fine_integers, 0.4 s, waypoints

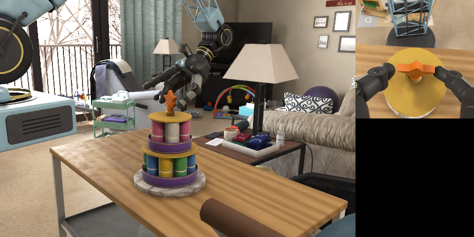R 554 -75 280, -70 13 -70, 18 98 0, 63, tips 0 -45 176, 30 123 158, 0 41 178, -30 123 158. Camera -226 -736 473, 75 61 -24, 64 -77 1
55372,-7525,28013,-2175,-23443,-895,6257,0,-4490,17606,3034,12328,15833,0,4097,17803,-3034,12328,15834

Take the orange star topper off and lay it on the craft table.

55385,-7528,28005,-2175,-23442,-895,4834,0,-3732,17609,3034,12563,15685,0,3326,17807,-3034,12562,15686
